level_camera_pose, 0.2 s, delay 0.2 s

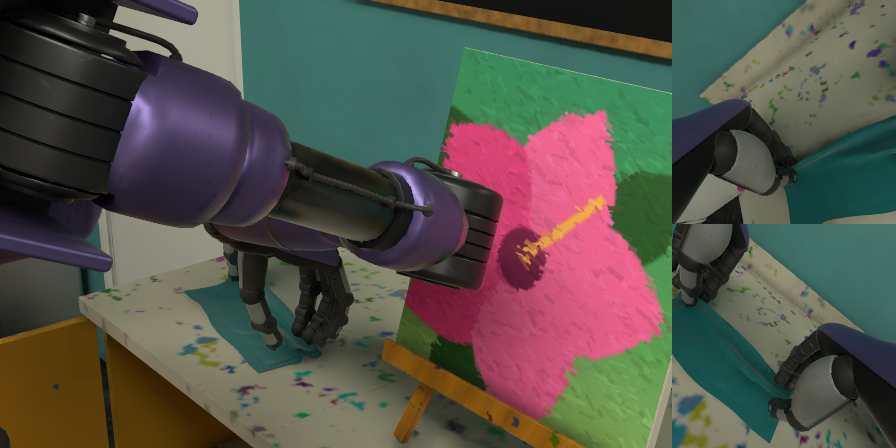R -91 782 1583, 1 100 1, 81 -1 59, 27, tips 27 56 217, 37 109 219, 7 110 219, -22 111 213, -48 115 191. L -181 783 1842, -16 98 -12, -79 -21 -58, 0, tips 26 -68 218, 37 -91 221, 7 -87 219, -22 -88 213, -48 -91 191. Camera 824, -1 36 93, 100 2 0
R477696646501600501581499559027t500500500i500500500m500500500r500500500l500500500 L455696710484598488421479442000t500500500i500500500m500500500r500500500l500500500

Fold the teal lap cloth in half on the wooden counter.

R477699645502600502580497559031t500497501i500501500m500501500r500501500 L455696710484598488421480442000t502484495i499511497m500503498
